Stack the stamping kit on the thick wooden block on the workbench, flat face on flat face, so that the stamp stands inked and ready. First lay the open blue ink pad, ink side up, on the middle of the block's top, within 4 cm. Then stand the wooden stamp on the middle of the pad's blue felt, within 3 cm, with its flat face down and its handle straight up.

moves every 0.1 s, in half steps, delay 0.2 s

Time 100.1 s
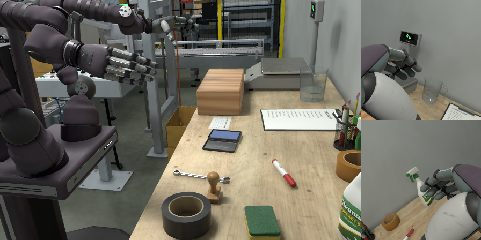C522 R472544449584542534543486411114t515476637i521609641m504609641r487610636l472611618e335510494 L502546591574550455434540437114t515524637i521391641m504391641r487390636l472389618e356511590

hold
Lt500501499i500498499
Lt500507496i500491495m500495497r500498499l500499500
Lt500516491i500484490m500486492r500491495l499494497
Lt500519488i500483488m500482488r500487491l499490494
Lt500516487i500489490m500483487r500485489l498482486
Li500491493m500491492r500485488l498487490
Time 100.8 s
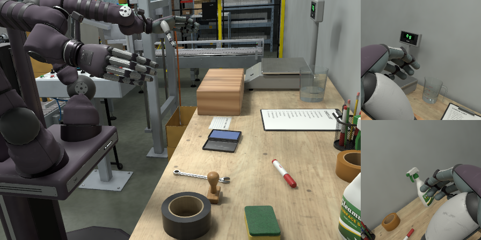C522 R472544449584542534543486411114t515476637i521609641m504609641r487610636l472611618e335510494 L502546591574550455434540437114t515536631i521378633m504381635r487384633l471386616e356511590

Lt500503496m500495495r500489492l499491492
Li500497498l499495494
Li500502501m500500501r500501501l500499499
L504506493500502502500t500491508i500513510m500511510r500512510l502512510
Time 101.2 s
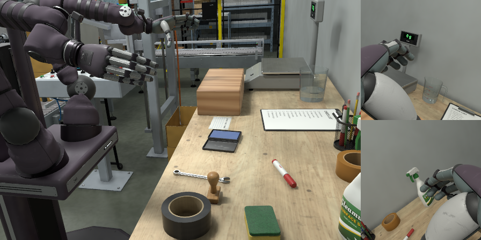C522 R472544449584542534543486411114t515476637i521609641m504609641r487610636l472611618e335510494 L502546591574550455434540437114t515548621i521367624m504368624r487367619l469370604e356511590

L508514481502504502500t500489510r500512510
L515526466502510509500i500512509m500513509r500512509l501506505
L521536455503516517500t500495504i500505504m500506504r500506504l500501501
L525542446501522525500t500497502i500503502m500504503
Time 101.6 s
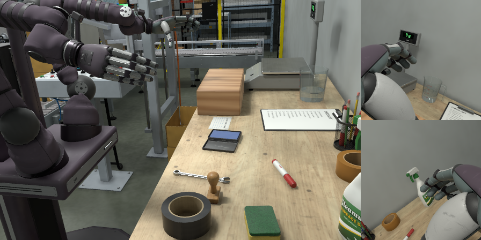C522 R472544449584542534543486411114t515476637i521609641m504609641r487610636l472611618e335510494 L503548589572551454432540438114t515539629i521379633m504377633r487377629l471382614e358510590

L528548440500524531500t500498501m500501500
L530548441497526534500t500496501i500506502m500504501
L532548441497526536500t500502499i500501500m500501500
L532550439495528538500t500498501i500501500
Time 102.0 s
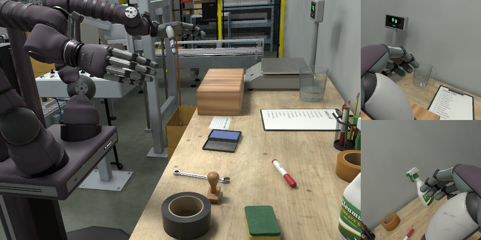C522 R472544449584542534543486411114t515476637i521609641m504609641r487610636l472611618e335510494 L506556579558561446420529447114t515534632i521383636m504383636r487382632l471382613e367507591

L533552437495530536500t500499501i500497499m500498500
L533556435493532533500t500498501
L534560431494532529500
L537568424495536526500
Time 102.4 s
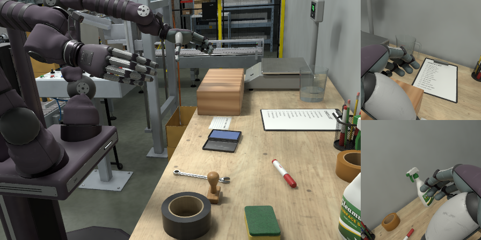C522 R472544449584542534543486411114t515476637i521609641m504609641r487610636l472611618e335510494 L511565568533569436408509462114t515532633i521384636m504383636r487382632l471382614e383505596

L539574414498538520500
L540578408502542511500
L539582408506542501500
L536580409510542492500
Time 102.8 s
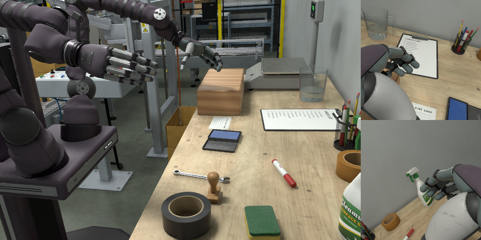C522 R472544449584542534543486411114t515476637i521609641m504609641r487610636l472611618e335510494 L516577554508571430402494483114t515532633i521383636m504383636r487382632l471382614e403508604

L533576413513538484500
L531574416516536479500
L528572420519534477500
L526576420519534477500
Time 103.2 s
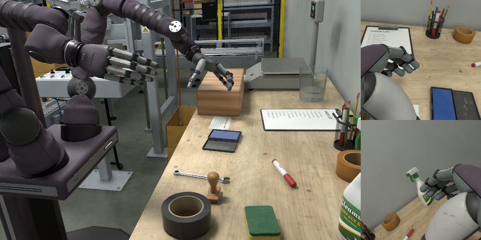C522 R472544449584542534543486411114t515476637i521609641m504609641r487610636l472611618e335510495 L522591539494576435400498507114t515532633i521383636m504383636r487382632l471382614e422514607

L528580418520534481500
L528582422517528487500
L526582428511520494500
L519572443
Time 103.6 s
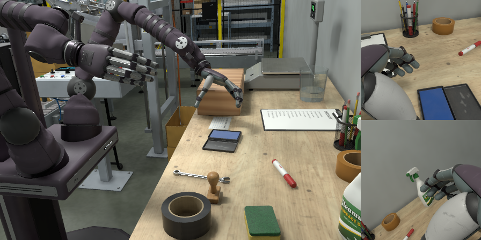C522 R472544449584542534543486411114t515476637i521609641m504609641r487610636l472611618e335510495 L527605526490583446404507528114t515532633i521383636m504383636r487382632l471382614e438521603

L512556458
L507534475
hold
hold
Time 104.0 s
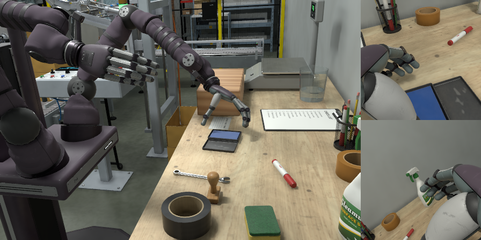C522 R473544449584542534543486411114t515476637i521609641m504609641r487610636l472611618e335510495 L530618516488585449407507535114t515532633i521383636m504383636r487382632l471382614e447526597

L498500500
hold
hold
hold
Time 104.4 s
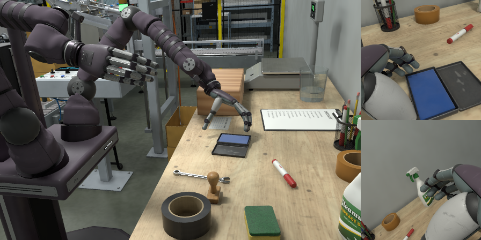C522 R472544449584542534543486411114t515476637i521609641m504609641r487610636l472611618e335510495 L530619516488585449406508534114t515532633i521383636m504383636r487382632l471382614e448526596

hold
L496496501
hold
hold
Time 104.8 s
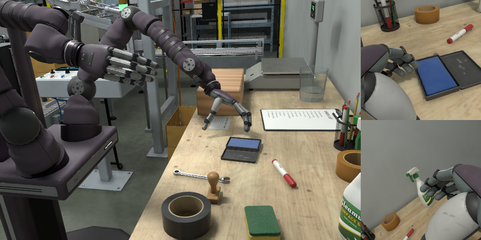C522 R472544449584542534543486411114t515476637i521609641m504609641r487610636l472611618e335510494 L530619516488585449406508534114t515532633i521383636m504383636r487382632l471382614e448526596

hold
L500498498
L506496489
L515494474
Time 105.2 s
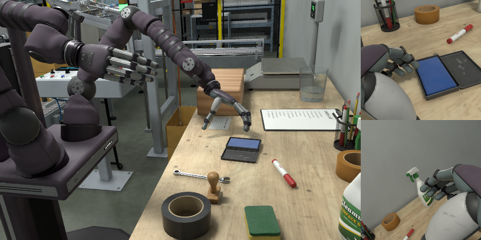C522 R473544449584542534543486411114t515476637i521609641m504609641r487610636l472611618e335510494 L530619516488585449406508534114t515532633i521383636m504383636r487382632l471382614e447526597

L529492455
L541492437500500498500
L547496426
L547502426
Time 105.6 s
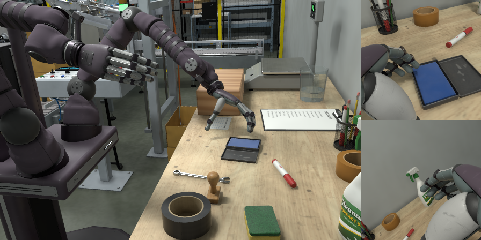C522 R473544449584542534543486411114t515476637i521609641m504609641r487610636l472611618e335510495 L536618508488585449406508535114t515532633i521383636m504383636r487382632l471382614e451528591

L541504439
L529506455
L518502473
hold
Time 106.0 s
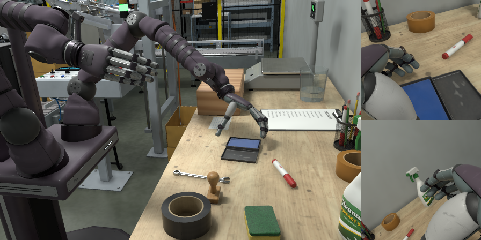C522 R473544449584542534543486411114t515476637i521609641m504609641r487610636l472611618e335510495 L542619498488585449407508535114t515532633i521383636m504383636r487382632l471382614e456532581

hold
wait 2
L498502502
L496506501
L496510501
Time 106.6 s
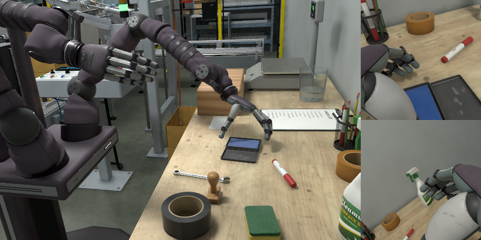C522 R472544449584542534543486411114t515476637i521609641m504609641r487610636l472611618e335510495 L543619496489585449407508535114t515532633i521383636m504383636r487382632l471382614e457533579

L496512499
L498512500
L498514500500498500500
L498512500
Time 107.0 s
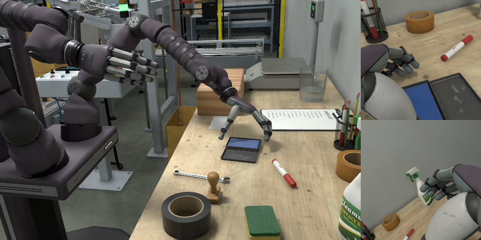C522 R472544449584542534543486411114t515476637i521609641m504609641r487610636l472611618e335510495 L543621496489585449407508535114t515532633i521383636m504383636r487382632l471382614e458534579

L498512500
L498512502
L498514502
L498514502
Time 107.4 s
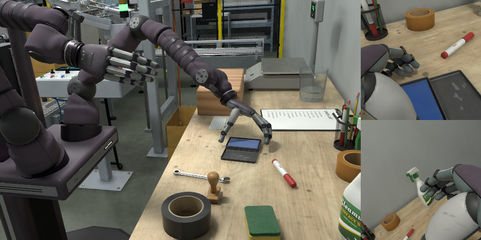C522 R472544449584542534543486411114t515476637i521609641m504609641r487610636l472611618e335510495 L543623496489585449406508534114t515532633i521383636m504383636r487382632l471382614e458534578

L498514500
L498512500
L498512500
L498514502
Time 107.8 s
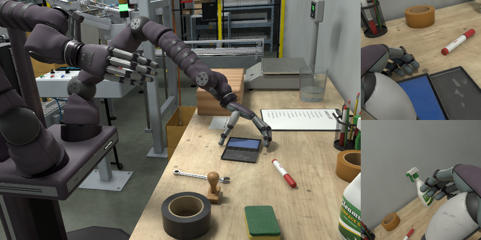C522 R472544449584542534543486411114t515476637i521609641m504609641r487610636l472611618e335510495 L543626496489585449406508534114t515532633i521383636m504383636r488382631l471382614e459535578

L498498502
Lr499501500
Lt498499500
hold
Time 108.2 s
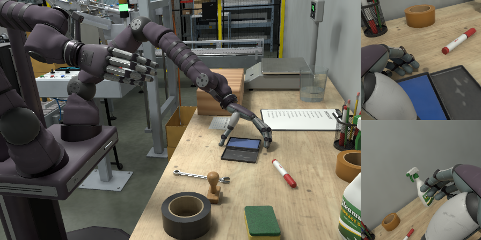C522 R473544449584542534543486411114t515476637i521609641m504609641r487610636l472611618e335510494 L543626496489586449406508534114t516533633i521383636m504383636r488382631l471382614e459535578

Lr498501501
hold
Lt500494504i500508504m500509504r499508505l501512507
L498494502t500490505i500512504m500513504r500512504l501516507
L498492500t500488505i500512503m500512503r500513503
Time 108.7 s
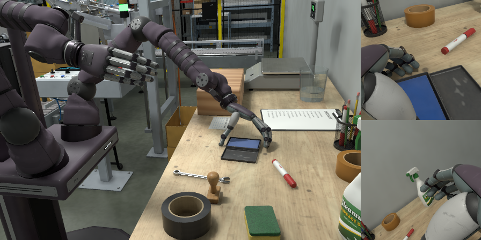C522 R472544449584542534543486411114t515476637i521609641m504609641r487610636l472611618e335510495 L543626496490586449406509534114t515531634i521385637m504385638r487383632l471385616e459535578

Lt500488504i500509501m500510501r500513502l500506501
Lt500493502i500506500m500505500
Lt500505498i500502500m500501500r499508501l501501500
Lt500489503i500509501m500505500l501502501
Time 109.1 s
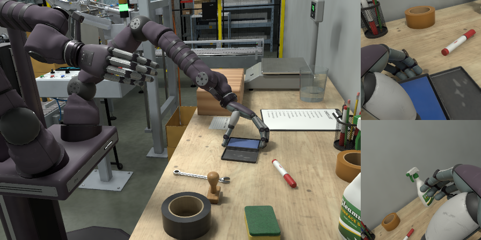C522 R472544449584542534543486411114t515476637i521609641m504609641r487610636l472611618e335510494 L543625496490586449406509534108t515520639i521397640m504397641r488395635l472398621e459535578

L496500501t500472506i499516502m500509500r499504500
L495496503t500464506i499520501m500511500r500504500l500502501
L496484509t499472505i499514501m500510500r500506501
L498466518t499470506i499517499m501518499r501507501
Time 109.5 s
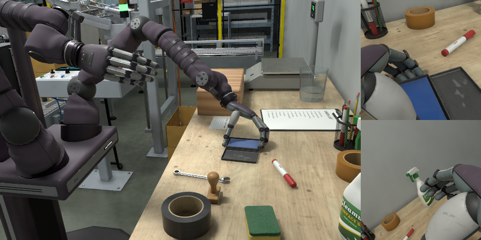C522 R472544449584542534543486411114t515476637i521609641m504609641r487610636l472611618e335510494 L543625496490585449406509534102t516518639i522404641m504398641r487398636l472398621e459535578

L499438535500496500500t498472505m501517499
L498418553500492500500i499515499r501505500
L496408575500488500500i499513499m501514499
L494408593502484500500t498462506i499518499m501516499r501505500
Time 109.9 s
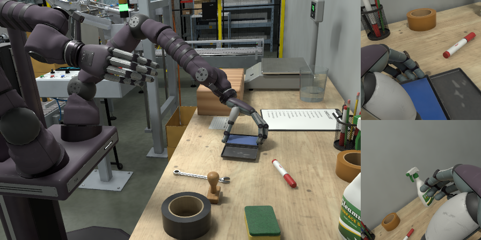C522 R473544449584542534543486411114t515476637i521609641m504609641r487610636l472611618e335510495 L543617501490585449406508532102t516520639i521406641m503400641r487400636l472399621e455530582

L495414607502482500500t498457505i499521498m501518498r501506500
L494422613500482500500t498456505
L495432619500482500500r501507500l500502501
L494442623500482502500
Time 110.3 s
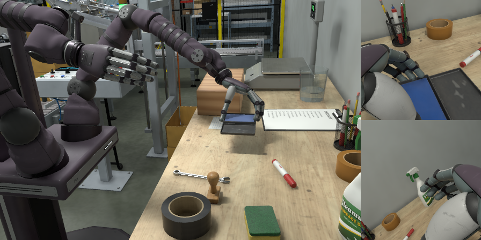C522 R472544449584542534543486411114t515476637i521609641m504609641r487610636l472611618e335510494 L543602518496586449403508522102t516519639i521405641m503399641r488400636l472399621e444521590

L493448627500480502500
L493454629500480502500
L493460631500480500500
L493464631502482500500
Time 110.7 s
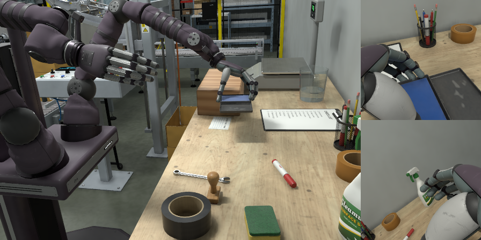C522 R473544449584542534543486411114t515476637i521609641m504609641r487610636l472611618e335510494 L542594537500585448401508512102t516519639i521405641m503399641r488400636l472399621e434517598

L493468631502482500500
L492470633502482500500
L494474633500480500500
L494476635500480500500
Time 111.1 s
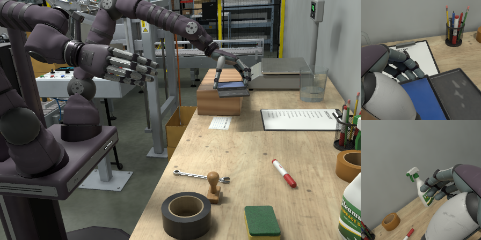C522 R473544449584542534543486411114t515476637i521609641m504609641r487610636l472611618e335510494 L542588562507586449400508499102t516519639i521405641m503399641r488400636l472399621e426514604

L494480633500480500500
L492484635500482500500t497457505
L492488633500482500500
L492494635500482500500
